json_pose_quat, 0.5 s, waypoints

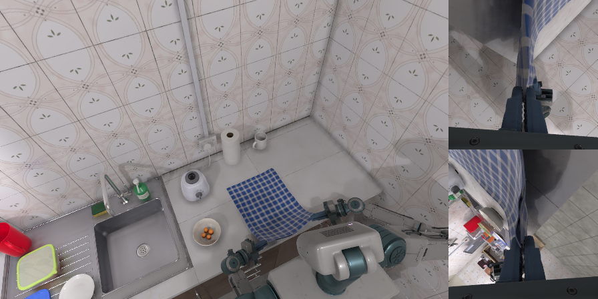R 352 -273 969, 32 81 -49, -68 -17 -72, 3. L 347 13 974, 18 -93 -33, 63 -14 76, 3. Camera -10 277 2236, 60 -20 -77, -41 -91 -8
{"right": {"position": [0.352, -0.273, 0.969], "rotation": [0.503, -0.762, 0.405, 0.058], "gripper": 0.003}, "left": {"position": [0.347, 0.013, 0.974], "rotation": [0.566, 0.745, 0.329, -0.127], "gripper": 0.003}}

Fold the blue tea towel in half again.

{"right": {"position": [0.370, -0.273, 1.033], "rotation": [0.456, -0.712, 0.500, 0.186], "gripper": 0.000}, "left": {"position": [0.367, 0.014, 1.040], "rotation": [0.519, 0.694, 0.434, -0.248], "gripper": 0.000}}
